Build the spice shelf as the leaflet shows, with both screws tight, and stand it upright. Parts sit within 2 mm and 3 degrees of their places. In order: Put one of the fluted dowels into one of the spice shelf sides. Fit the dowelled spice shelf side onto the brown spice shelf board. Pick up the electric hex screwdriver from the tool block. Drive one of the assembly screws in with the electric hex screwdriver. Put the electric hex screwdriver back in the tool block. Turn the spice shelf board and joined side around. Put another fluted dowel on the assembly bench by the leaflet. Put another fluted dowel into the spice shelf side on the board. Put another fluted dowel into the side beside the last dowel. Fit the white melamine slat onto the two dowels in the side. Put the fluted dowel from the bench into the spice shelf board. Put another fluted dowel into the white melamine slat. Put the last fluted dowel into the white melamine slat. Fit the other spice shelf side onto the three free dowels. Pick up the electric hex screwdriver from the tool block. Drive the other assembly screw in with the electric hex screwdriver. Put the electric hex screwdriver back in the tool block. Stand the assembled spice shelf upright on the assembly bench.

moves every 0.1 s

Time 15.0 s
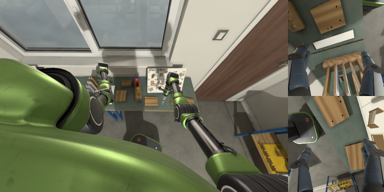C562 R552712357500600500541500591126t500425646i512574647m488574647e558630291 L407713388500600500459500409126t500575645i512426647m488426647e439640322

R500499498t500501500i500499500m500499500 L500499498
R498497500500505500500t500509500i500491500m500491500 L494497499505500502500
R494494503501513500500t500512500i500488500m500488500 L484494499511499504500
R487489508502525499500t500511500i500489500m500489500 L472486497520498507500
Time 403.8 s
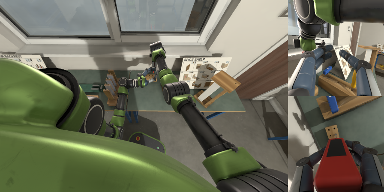C562 R525663409500600498485498401035t500476644i512528646m488528646e539604307 L522635370579476556558501418016t500517645i512484647m488483647e455660267

hold
hold
hold
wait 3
R501497497
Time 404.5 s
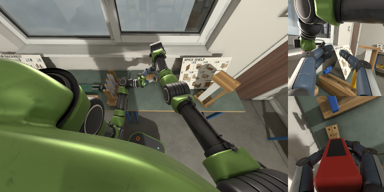C562 R525663409499600499485499401035t500476644i512528646m488528646e539604307 L522635370579476556558501418016t500517645i512484647m488483647e455660267

hold
hold
hold
hold
R500500498500500499500
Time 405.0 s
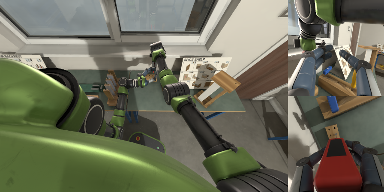C562 R525663409499600499485499401035t500476644i512528646m488528646e539605306 L522635370579476556558501418016t500517645i512484647m488483647e455660267

R500503498
R500505498
R501505498
hold
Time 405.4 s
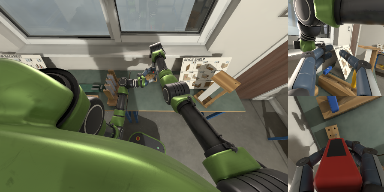C562 R525664409500600499485499401035t500476644i512528646m488528646e539604307 L522635370579476556558501418016t500517645i512484647m488483647e456660268

hold
hold
hold
R501492497
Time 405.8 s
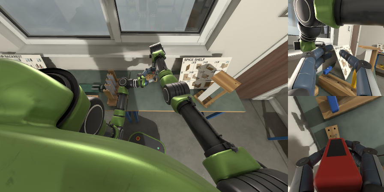C562 R525665409500600499485499401035t500476644i512528646m488528646e539604307 L522635370579476556558501418016t500517645i512484647m488483647e455660268

R501485497
R501479498
R501475498
R501472498
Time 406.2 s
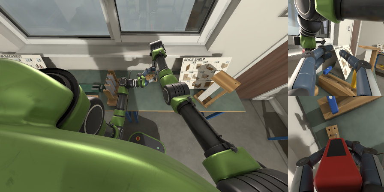C562 R525659409500600499485499401035t500476644i512528646m488528646e539605306 L522635370579476556558501418016t500517645i512484647m488483647e455660267

R500469498
R500467498
R500468498
R501477498
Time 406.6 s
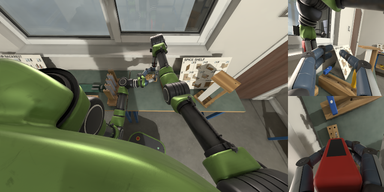C562 R525650409500600499485499401035t500476644i512528646m488528646e539604307 L522635370579476556558501418016t500517645i512484647m488483647e455660267

R501486498
hold
hold
hold
hold
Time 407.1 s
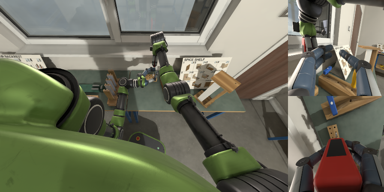C562 R525648409500600499485499401035t500476644i512528646m488528646e539603307 L522635370579476556558501418016t500517645i512484647m488483647e455660267

R510491493498502500500 L511502495500499501500t500509501i500491500m500492500
R521483488496503500500 L523505490501498501500t500517501i500483500m500484500
R538472479493506501500 L540510481501497502500t500521500i500479500m500479500
R552463471492509501500 L554515473501496503500
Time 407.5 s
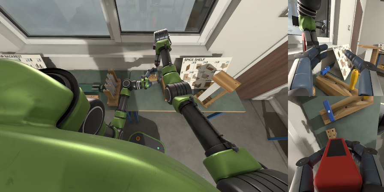C562 R532643405499600495481494402035t500476644i512528646m488528646e542605307 L530637367578477557559502420049t500534646i512468647m488468647e455660265

R563457465491512501500 L564521466501495504500m500491499
R569454461492513500500 L569526462500494505500
R572453461494515499500 L570529461499495505500
R574454462496516499500 L571531462498496505500
